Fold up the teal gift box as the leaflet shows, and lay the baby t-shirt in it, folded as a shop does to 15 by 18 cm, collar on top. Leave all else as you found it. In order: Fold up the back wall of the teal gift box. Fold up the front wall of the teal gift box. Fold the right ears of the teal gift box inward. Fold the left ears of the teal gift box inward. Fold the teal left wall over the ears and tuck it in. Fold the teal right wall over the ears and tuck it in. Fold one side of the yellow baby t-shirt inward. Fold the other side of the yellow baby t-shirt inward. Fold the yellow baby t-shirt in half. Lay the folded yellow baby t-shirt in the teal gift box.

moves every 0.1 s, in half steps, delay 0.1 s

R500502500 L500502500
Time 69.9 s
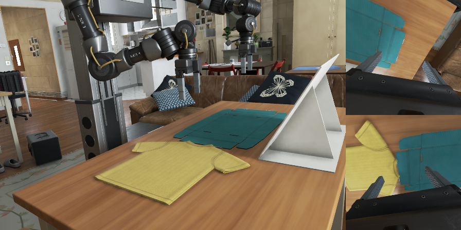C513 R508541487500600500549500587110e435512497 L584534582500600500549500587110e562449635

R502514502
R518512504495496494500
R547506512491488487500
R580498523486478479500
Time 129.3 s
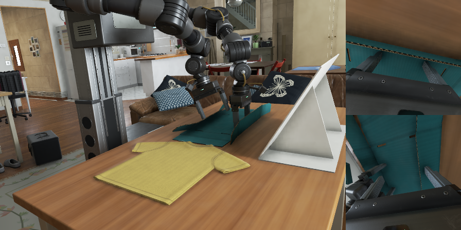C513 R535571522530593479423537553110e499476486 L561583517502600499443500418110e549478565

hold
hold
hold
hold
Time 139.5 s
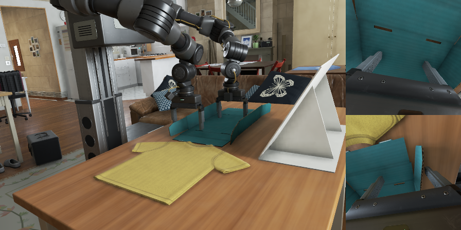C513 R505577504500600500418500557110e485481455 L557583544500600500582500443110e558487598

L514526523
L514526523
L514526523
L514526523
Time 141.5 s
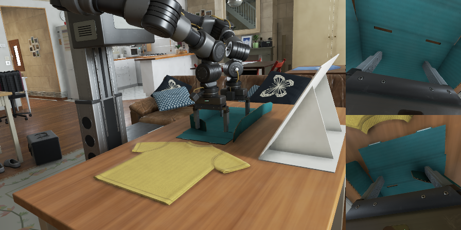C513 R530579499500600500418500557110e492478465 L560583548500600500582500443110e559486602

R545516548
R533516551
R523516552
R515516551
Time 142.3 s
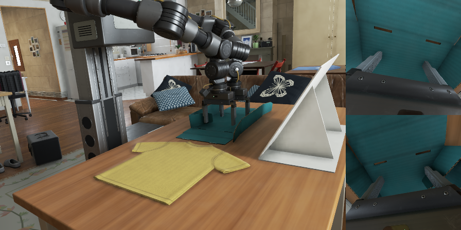C513 R537579515500600500418500557110e497480482 L560583548500600500582500443110e559486602

R456516436e480492413
R445514405e470488388
R444514399e462488389
R450516392e456492394
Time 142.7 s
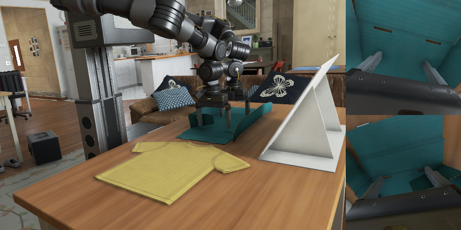C513 R527579500501600500418501558110e491479464 L560583548500600500582500443110e559486602

R458516391e453488402
R472514392e458486420
R491514402
R523514422
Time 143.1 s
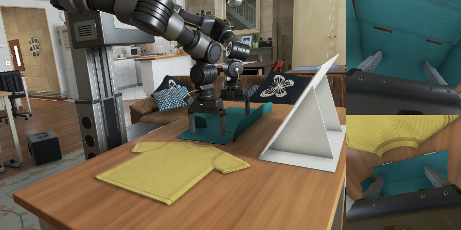C513 R521579480500600500418500557110e483476448 L560583548500600500582500443110e559486602

R551516441
R564514478
R559514509
R538514519
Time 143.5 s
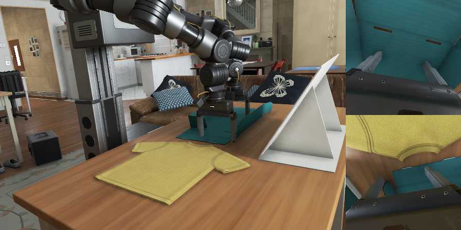C513 R531579474500600500418500557110e486476452 L560583548500600500582500443110e559486602

R519514510
hold
hold
hold
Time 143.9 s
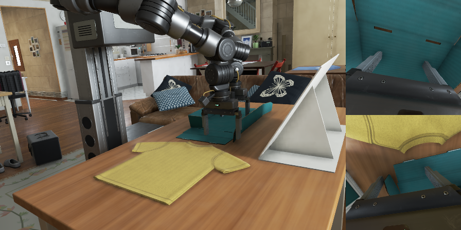C513 R533578475500600500418500558110e487476454 L560583548500600500582500443110e559486602

hold
R504516500
R504516500
R504518502
hold
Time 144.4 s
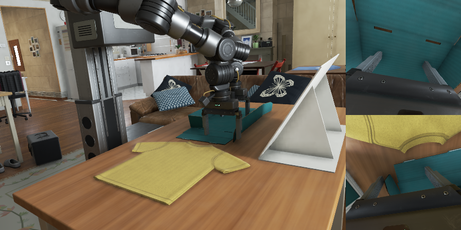C513 R533579475500600500418500558110e487476454 L560583548500600500582500443110e559486602

hold
R502514500
R500514504
R493514529
R483514554
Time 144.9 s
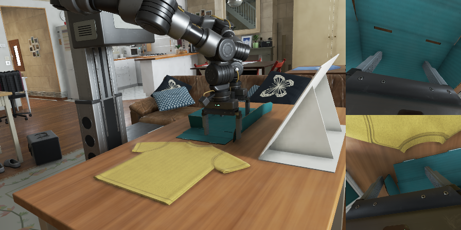C513 R532579476500600500418500558110e487476455 L560583548500600500582500443110e559486602

R474514563
R467514555e500500500
R465516552
R471516553
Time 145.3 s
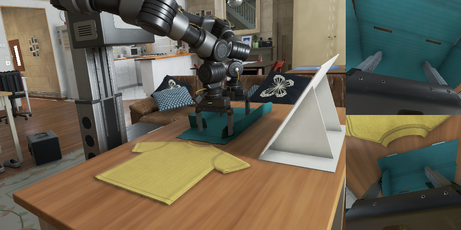C513 R526578488501600500418501558110e488477455 L560583548500600500582500443110e559486602

R485516558
R499516558
R516518559
R528516560
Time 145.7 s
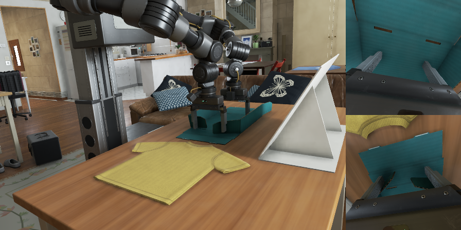C513 R525579498500600500418500558110e490479461 L560583548500600500582500443110e559486602

R538514561
R542514558
R539516557
R537516555
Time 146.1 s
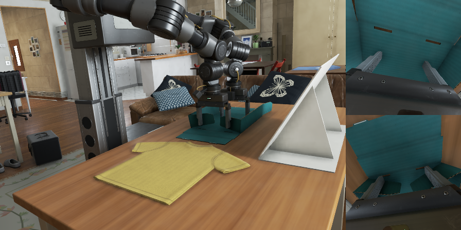C513 R532579510500600500418500558110e495480474 L560583548500600500582500443110e559486602

R535516549
R532516541
R523516526
R511516511
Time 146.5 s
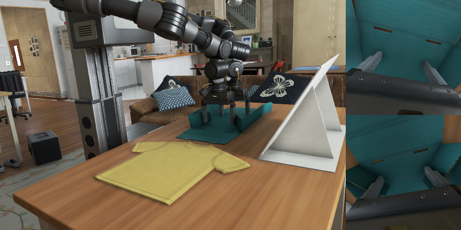C513 R538579517500600500418500558110e497481483 L560583548500600500582500443110e559486602

hold
hold
R502528500 L505510508
R502536500 L507494515
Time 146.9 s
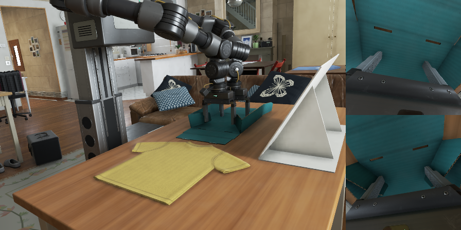C513 R538579518500600500418500558110e497481486 L560583549500600500582500443110e560486602

R502536500 L524488544
R500528500 L541494577
R498526500 L550506604
R498524502 L551514612
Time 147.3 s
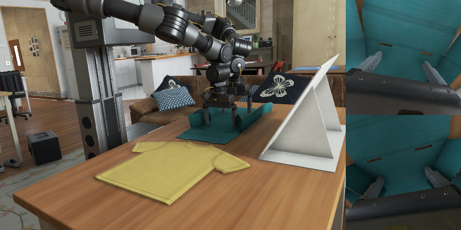C513 R538583518500600500418500558110e497483487 L567579561500600500582500443110e562483615

R498524502 L547516614e501476592
L543514615
L535512613
L516514611
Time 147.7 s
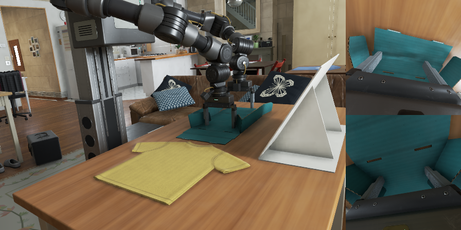C513 R538583518500600500418500557109e496483487 L576579583500600500582500443110e561478633

L481516594
L448514569
L434512524
L441512487
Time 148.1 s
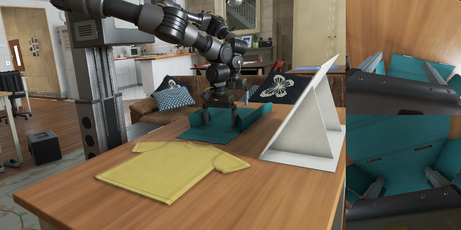C513 R538583518500600500418500557109e496483487 L568579598501600500582499443110e558477647

L464514477
L487514487
hold
hold
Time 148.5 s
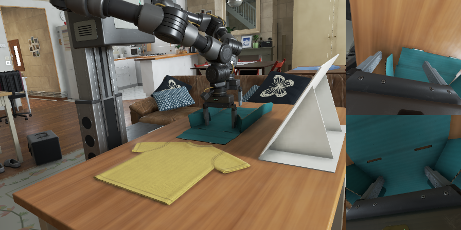C513 R538583518500600500418500557109e497483487 L564578595500600500582500443110e558478646

hold
hold
L513518469
L529522441
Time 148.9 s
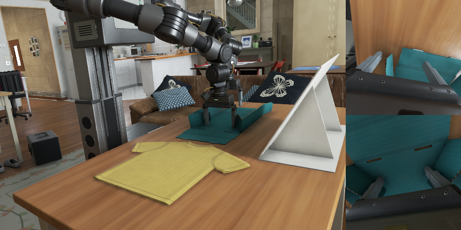C513 R538583518500600500418500557109e497483487 L564579594500600500582500443110e558478645

L543520428e523506424
L549516439
L545512444
L539512444
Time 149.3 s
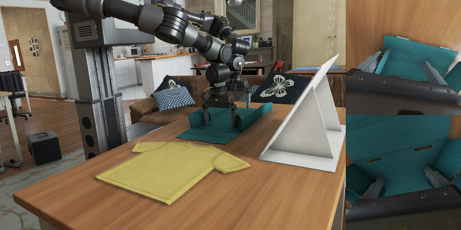C513 R538583518500600500418500557110e497484487 L573579581500600500582500443110e562479631

L532514437
L522514434
L507514427
L493514428
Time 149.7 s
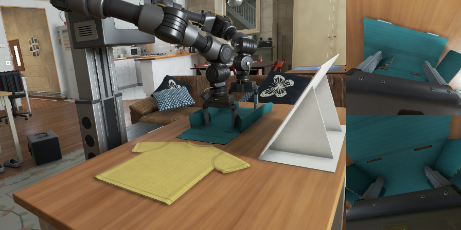C513 R538583518500600500418500557110e497484487 L577579568500600500582500443110e563480618

L482514433
L475514442
L467514451
L462516461
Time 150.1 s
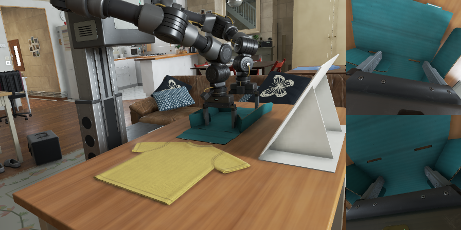C513 R538583518500600500418500557110e497484487 L572579557500600500582500443110e562482609

L459516468
L460516476
L468514485
L484514501
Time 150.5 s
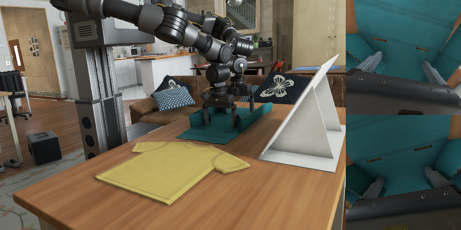C513 R538583518500600500418500557110e497484487 L564579552500600500582500443110e561484606

L517514537e507488529
L545516574
L567516592
L573518592
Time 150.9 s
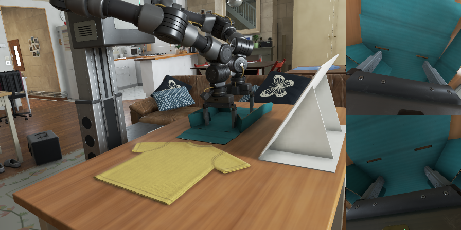C513 R538583518500600500418500557110e497484487 L571579563500600500582500443110e562482615

L578516585
L582514579
L586512562
L588512544
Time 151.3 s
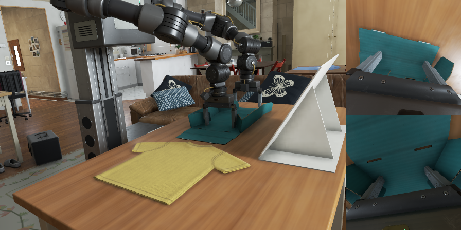C513 R538583518500600500418500557110e497484487 L587579578500600500582500443110e563479623

L583514508
L572516475
L543514448
L511512441
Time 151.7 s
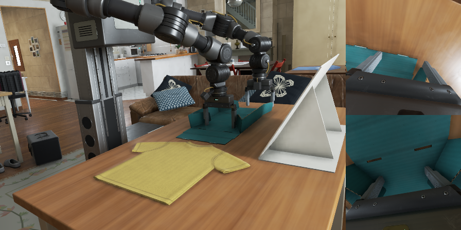C513 R538583518500600500418500557110e497484487 L600579575500600500582500443110e563479611

L470514457
L444516479e502496524
L436516504
L441514518
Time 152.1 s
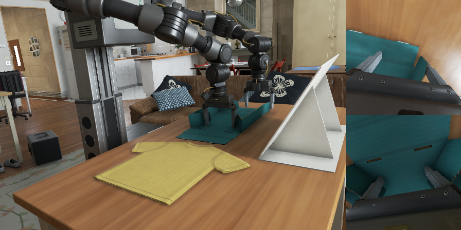C513 R538583518500600500418500557110e497483487 L592579570501600500582499443110e563479613

L440516520
L439516512
L440518498
L444518483
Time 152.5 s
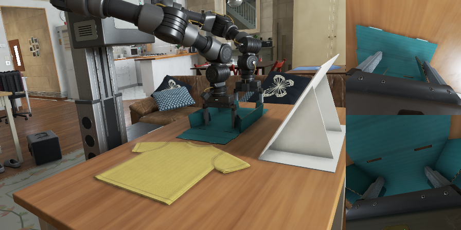C513 R538583518500600500418500557110e497483487 L580579573501600500582499443110e563480621

L450514464
L456512454
L457514446
L459516444
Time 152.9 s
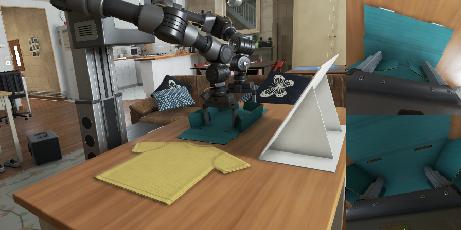C513 R538583518500600500418500557110e497483487 L571579565501600500582499443110e562482617

L460516441
L463514445
L467514449
L472514454
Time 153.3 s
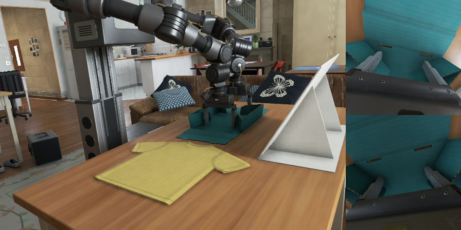C513 R538583518500600500418500557110e497483487 L563579555500600500582500443110e561484609

L481516470
hold
hold
L502514502
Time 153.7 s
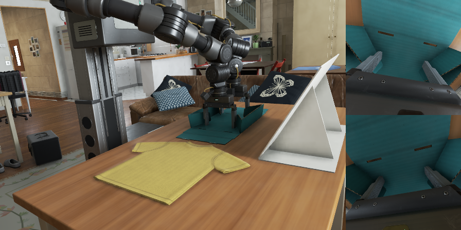C513 R538583518500600500418500557110e497483487 L561579551500600500582500443110e560485605

hold
hold
hold
hold
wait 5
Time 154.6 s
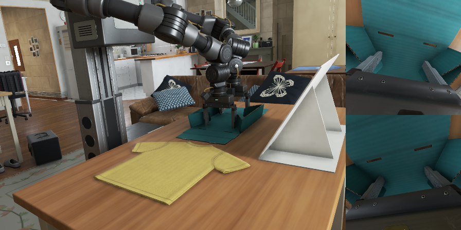C513 R538583518500600500418500557110e497483487 L561579551500600500582500443110e560485605

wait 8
R500526500 L520516524e506490518
R500528500 L541518550e508486541
R500530500 L557518573e510482559
R500532500 L558518581500500502490
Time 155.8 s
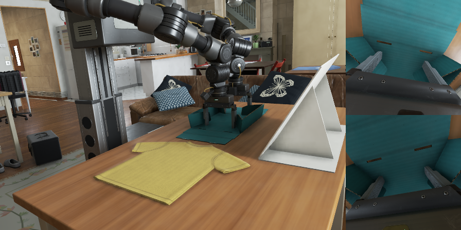C513 R538583518500600500418500557110e497484488 L567579559501600500582500443110e562483612

L558518583
R500534500 L558516585500500500465
R500536500 L558514585
R500538500 L560512587500500500465
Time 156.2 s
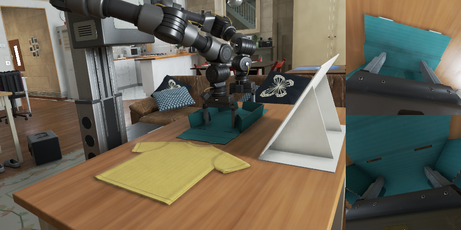C513 R538583518500600500418500557110e497484488 L578579575500600500582500443076e562480624

L560516583
L553520575500500500478
L539528557
L528532540
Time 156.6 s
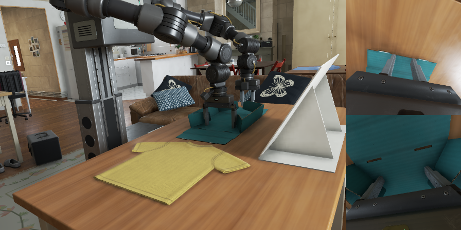C513 R538583518500600500418500557110e497484488 L588580590500600500582500443040e561478633

L516530519
hold
hold
hold
L502520496502500500500
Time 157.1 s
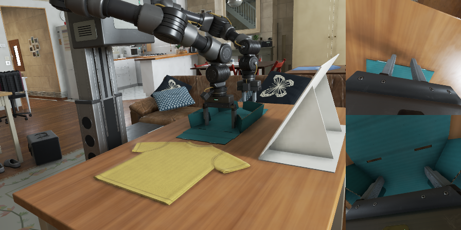C513 R538583518500600500418500557110e497484488 L589582592500600500582500443040e561479633

L503524492
L503526490502500500500
L503526490502500500500
L501522490
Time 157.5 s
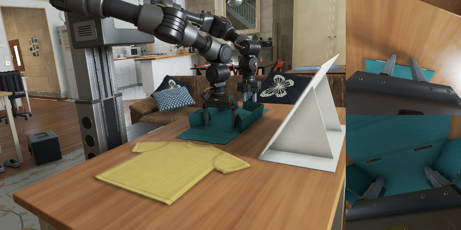C513 R538583518500600500418500557110e497484488 L589583591501600501582500443040e561480631

L499520490
L497518488
L497520488
L497518488
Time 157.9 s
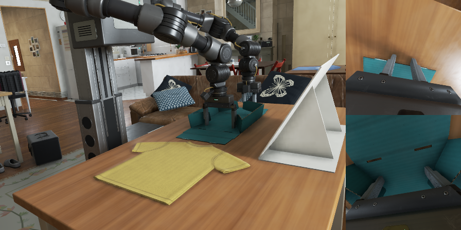C513 R538583518500600500418500557110e497484488 L588583589501600501582500443040e561481630

L495518486
hold
hold
hold
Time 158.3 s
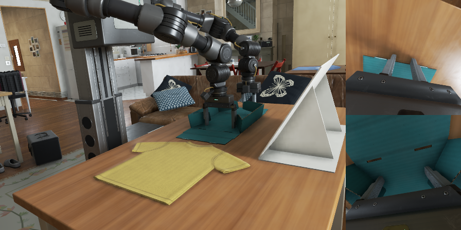C513 R538583518500600500418500557110e497484488 L588583589502600502582500443040e561481629

L497514488
L497512488
L497508488
L497504488
L495502488
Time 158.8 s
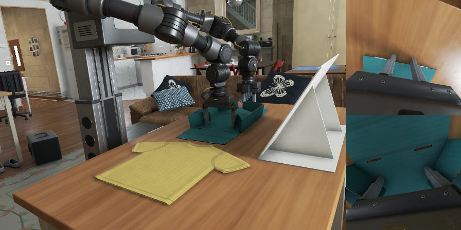C513 R538583518500600500418500557110e497484488 L588582589502600502582500443040e561480630

L495500486e504486502
L495498486
L495496486
L502496496
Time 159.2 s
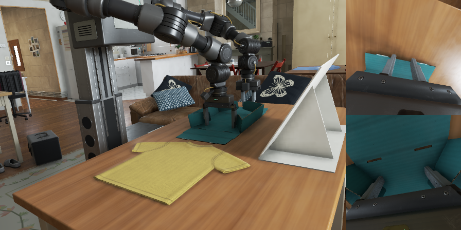C513 R538583518500600500418500557110e496484488 L587579587501600502582500443040e562477630

hold
hold
hold
hold
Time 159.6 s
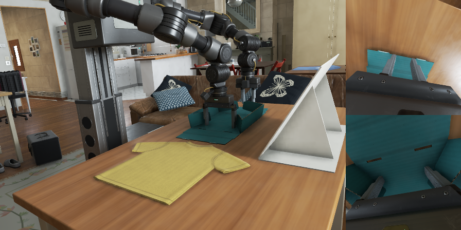C513 R538583518500600500418500557110e496484488 L587577587501600501582500443040e562476631

L511528511
L518538520
L516542519
L511538507
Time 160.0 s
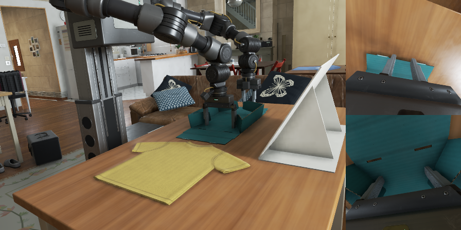C513 R538583518500600500418500557110e497484488 L589580590501600501582500443040e562478631

L504536500
L502534498
L499528494
L497520490
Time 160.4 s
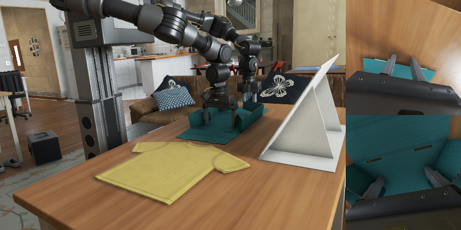C513 R538583518500600500418500557110e497484488 L589583590501600501582500443040e561480630

L495516488
L495516486
L497514488
L497508488496500504500
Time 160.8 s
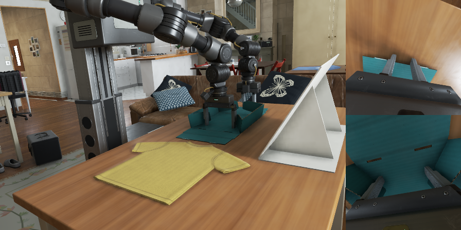C513 R538583518500600500418500557110e497484488 L588583589502600502582500443040e561480630

L495502486493500507500
L495496486489500507500
L495494484487502509500
L492492483485502509500
